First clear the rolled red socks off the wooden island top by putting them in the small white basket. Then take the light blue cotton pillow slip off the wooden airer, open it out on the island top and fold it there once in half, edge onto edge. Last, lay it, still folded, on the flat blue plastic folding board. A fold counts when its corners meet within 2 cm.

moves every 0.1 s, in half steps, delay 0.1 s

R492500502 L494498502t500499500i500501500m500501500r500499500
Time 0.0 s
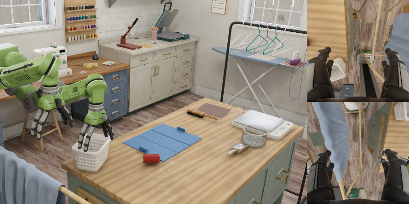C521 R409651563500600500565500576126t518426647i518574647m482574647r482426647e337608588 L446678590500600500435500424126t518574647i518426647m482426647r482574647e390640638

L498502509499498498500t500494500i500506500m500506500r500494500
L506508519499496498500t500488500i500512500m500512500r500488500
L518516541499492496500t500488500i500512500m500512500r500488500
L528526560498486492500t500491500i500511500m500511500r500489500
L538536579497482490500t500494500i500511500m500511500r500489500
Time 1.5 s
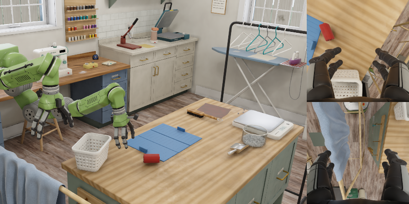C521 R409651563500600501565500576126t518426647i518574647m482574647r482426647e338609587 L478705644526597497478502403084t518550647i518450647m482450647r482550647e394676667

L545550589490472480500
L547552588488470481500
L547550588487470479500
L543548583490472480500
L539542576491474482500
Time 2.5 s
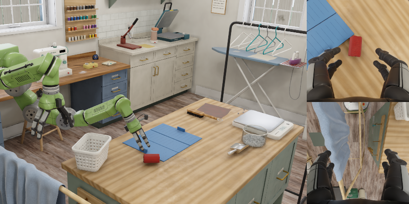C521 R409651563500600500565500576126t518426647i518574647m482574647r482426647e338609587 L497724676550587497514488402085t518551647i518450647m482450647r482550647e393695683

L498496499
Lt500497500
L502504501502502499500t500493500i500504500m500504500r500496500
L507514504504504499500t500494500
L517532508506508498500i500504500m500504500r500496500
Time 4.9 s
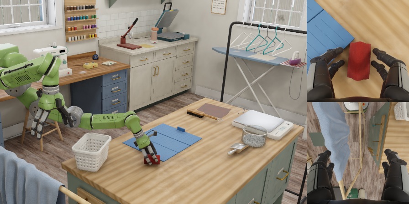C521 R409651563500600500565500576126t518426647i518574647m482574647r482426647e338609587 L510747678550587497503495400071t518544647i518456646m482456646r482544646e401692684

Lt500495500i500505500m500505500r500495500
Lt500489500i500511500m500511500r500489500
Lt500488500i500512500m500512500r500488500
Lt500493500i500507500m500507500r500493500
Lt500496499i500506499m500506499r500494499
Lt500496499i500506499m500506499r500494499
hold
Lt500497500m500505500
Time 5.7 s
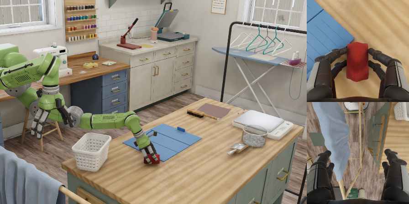C521 R409651563499600500565500576126t518426647i518574647m482574647r482426647e338609587 L510747678550587497503495400044t518530646i518471646m482469646r482531646e401692684

Lt500497500i500503500m500505500r500496500
Lt500497500i500503500r500495500
Lt500497500i500504500
Lt500497499m500505499r500495499
Lt500497499i500504499r500495499
L496496501t500496499i500504499m500506499
L496486501t500497500
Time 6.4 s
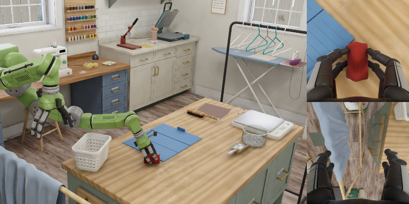C521 R409651563500600500565500576126t518426647i518574647m482574647r482426647e338609587 L510747678550587497503495400040t518528646i518472646m482471646r482529646e401692684

L496472499
L491450498
L483430499501500502500i500503500m500504500
L466418498503500503500t500498500i500502500m500503500r500497500
L446422493504502507500t500499500i500501500
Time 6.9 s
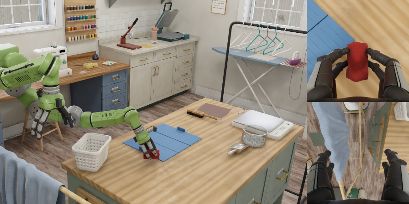C521 R409651563499600500565500576126t518426647i518574647m482574647r482426647e338609587 L508736678549587498503496400039t518528646i518473646m482471647r482529646e400691684

L423432487505502511500
L408440485508504514500r500497500
L401448483509504516500i500501500m500503500
L401450483509504516500r500498500
L401450483509502518500
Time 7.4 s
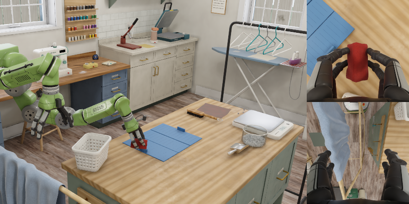C521 R409651563499600501565500576126t518426647i518574647m482574647r482426647e338609587 L487720676541591502500502400040t518528647i518472646m482470647r482530647e389693681

L399450484508502519500t500499500i500501500m500503499
L399456484505502517500
L397464482502502514500
L393476484498498513500
L391486482491496513500
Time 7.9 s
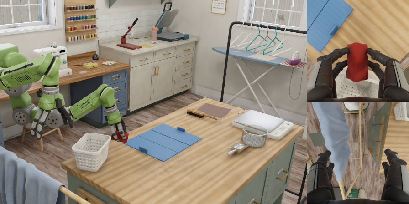C521 R409651563499600501565500576126t518426647i518574647m482574647r482426647e338609587 L462710672531595505498506400041t518529647i518472647m482469647r482530647e375691680

L391496484488496510500
L392504486486494508500
L402516485488494508500
L417524487492496509500i500501500
L441528490
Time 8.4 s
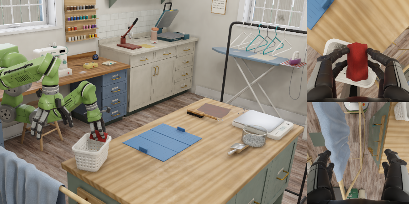C521 R408651563499600501565500576126t518426647i518574647m482574647r482426647e338609587 L436711668526597496502496400041t518529647i518472647m482469647r482530647e355694682

L463524494
L482516497499500502500
hold
L496500501
hold
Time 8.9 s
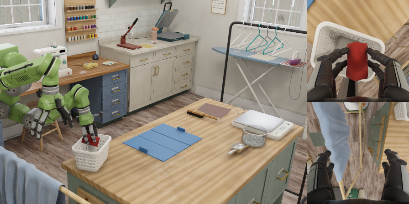C521 R409652563499600500565500576126t518426647i518574647m482574647r482426647e338609587 L430715667524597495503494400041t518529647i518471647m482469647r482530647e351697683

hold
hold
hold
L498500499
hold
hold
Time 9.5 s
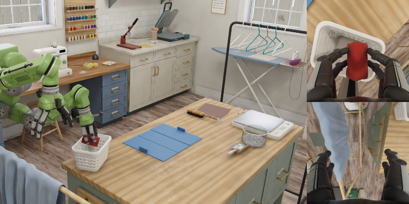C521 R409652563499600500565500576126t518426647i518574647m482574647r482426647e338609587 L429716667524597495503495400041t518529647i518471647m482469647r482530647e351697683

hold
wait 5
L495506506501500502500
L496516514502500506500
L496534522503500512500
L497546526504502513500
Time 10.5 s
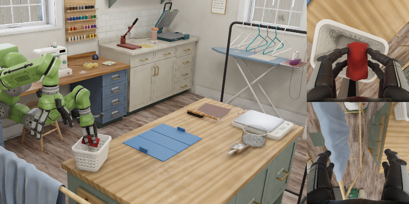C521 R408651563500600500565500576126t518426647i518574647m482574647r482426647e338609587 L429719670519598496503496400041t518529647i518471647m482469647r482530647e351697684

L497558526504502513500
L498562521505500509500
L498564513504500507500
L497558505503500503500e496526501
L496550501
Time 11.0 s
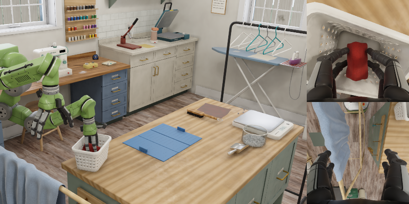C521 R409652563500600500565500576126t518426647i518574647m482574647r482426647e338609587 L429735674511599500502499400041t518529647i518471647m482469647r482530647e352703684

L496544499
L498530499
L498518499502500499500
hold
L496500501500500500500
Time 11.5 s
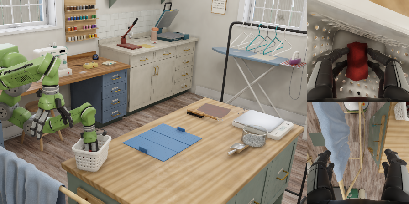C521 R409651563500600500565500576126t518426647i518574647m482574647r482426647e338609587 L429743674511599501503500400041t518529647i518471647m482469647r482530647e350707684

hold
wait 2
Lt500501500i500499500m500501500r500500499
Lt500505500i500495500m500497500r500504500
Lt500508500i500492500m500494500r500506500
Li500492500r500505500
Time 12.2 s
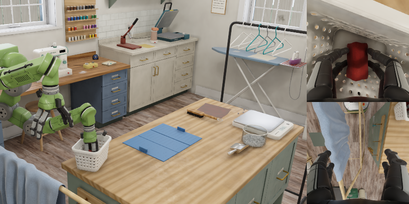C521 R409651563500600500565500576126t518426647i518574647m482574647r482426647e338609587 L429743674511599500503500400047t518532647i518469647m482467647r482533647e350707684

Lt500505500i500495500m500496500r500504500
Lt500502500i500498500m500498500r500502500
hold
Lt500499500
hold
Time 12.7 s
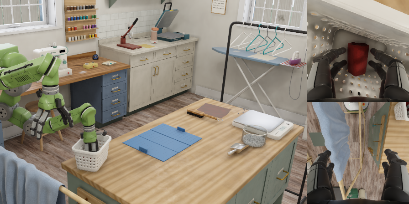C521 R408651563500600500565500576126t518426647i518574647m482574647r482426647e338609587 L429743674511599500503500400059t518538647i518463647m482463647r482537647e350707684

hold
hold
L498484499t500503500i500497500m500498500r500502500
L498466499t500504500i500496500m500496500r500504500
L498438501497500497500
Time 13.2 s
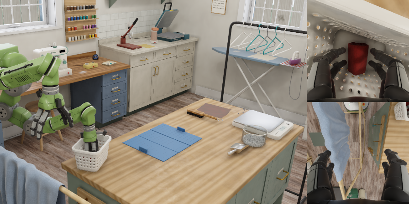C521 R409652563500600500565500576126t518426647i518574647m482574647r482426647e338609587 L429740674511599500503500400062t518539647i518461647m482461647r482538647e351705684

L496414501496500495500
L496396499497500488500
L496390493495500483500e502462499
L501400481495500476500e503480495
L505414474496500474500e504492493
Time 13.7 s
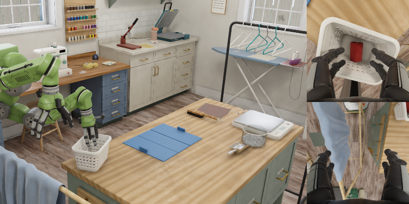C521 R408651563500600500565500576126t518426647i518574647m482574647r482426647e338609587 L430715672523597496502496400065t518541647i518459647m482459647r482541647e351696684

Re500496500 L507442473498500480500
L506464477500500485500
L502484487
hold
hold
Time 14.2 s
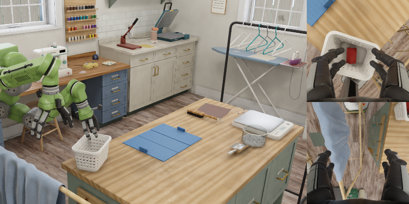C521 R409652563499600501565500576126t518426647i518574647m482574647r482426647e338608587 L431707668534594496502495400065t518541647i518459647m482459647r482541647e351696683

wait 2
R494500500 L496500499
L498502499504502499500
L501506498506504498500
L503508495507506496500
L505512494509506495500e496506495
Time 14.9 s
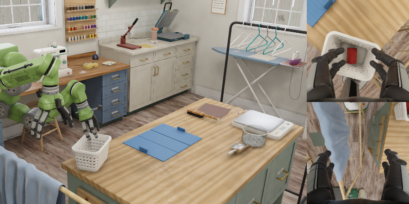C521 R408652563500600500565500576126t518426647i518574647m482574647r482426647e338608587 L432708668534594498500497400065t518541647i518459647m482459647r482541647e351697683

L508512491511508495500e494502495
L509514489514510492500e494504493
L512516484516512489500e494510493
L515518479515514487500e492510494
L519516473514516485500e491510492
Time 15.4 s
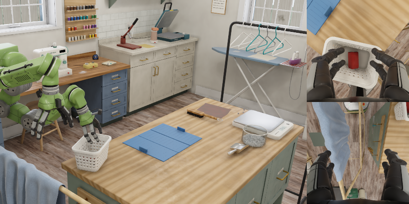C521 R408652563500600500565500576126t518426647i518574647m482574647r482426647e338608587 L435712665541591505492509401065t518541647i518459647m482459647r482541647e349699681

L521516467514518483500e490512493
L523516458513520480500e488514493
L524516447512522476500e486514494
L524514434510524472500e484514494
L522510420508526471500e484516494
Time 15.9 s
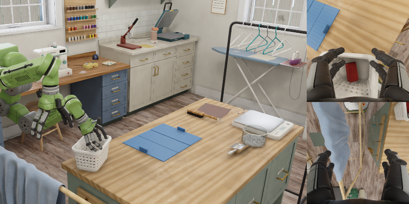C521 R409652563499600500565500576126t518426647i518574647m482574647r482426647e338608587 L443716654556582507478524405065t518541647i518459647m482459647r482540647e346701680

L518514407503530468500e482518497
L513512394499534467500r500503500e479518500
L500508381494536466500r500503500e478518502
L489502370487538464500r500501500e478518502
L477500365483540463500e477518507
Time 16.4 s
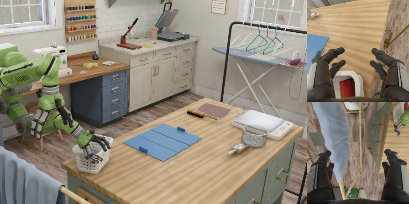C521 R409652563499600500565500576126t518426647i518574647m482574647r482426647e338609587 L447718627576564489461533414065t518541647i518459647m482459647r482541647e341705679

L464496365483542463500e478518509
L454494372484542461500e479518508
L450490381486542458500e482518509
L451486396486542454500e484518511
L452478408490542451500e490518507
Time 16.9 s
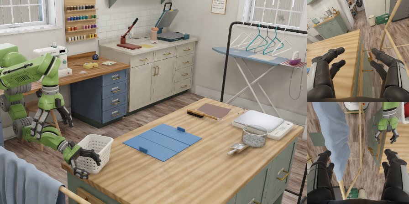C521 R408652563500600500565500576126t518426647i518574647m482574647r482426647e338609587 L437716593583533455444539427065t518541647i518459647m482459647r482541647e336709681

L451470419491542447500e495516504
L451458425491540447500e501514498
L450454429487542450500e508512491
L449446432483546457500
L448446436478550467500e521504479
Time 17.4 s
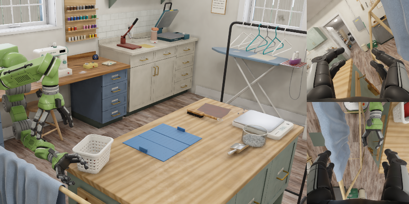C521 R408652563500600501565500576126t518426647i518574647m482574647r482426647e338609587 L425706572567493426442558442065t518541647i518459647m482459647r482541647e337712680

Re498494501 L445442441477552478500e528504473
L441448447480558489500e531502470
L439452455485562498500e535496469
L439466464490562503500e538494468
L442476471500562506500e540490467
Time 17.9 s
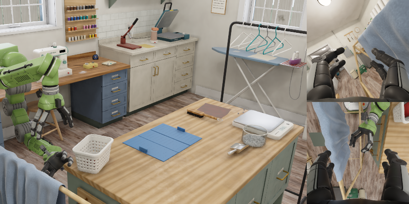C521 R408652563500600501565500576126t518426647i518574647m482574647r482426647e338608587 L409692557523472407426557464065t518541647i518459647m482459647r482541647e344712673

L442492480509560510500e541490469
L449506490518556511500e540488474
L456520498526552511500e540486474
L464528506532546509500e541484476
L472538512538540510500e539484478
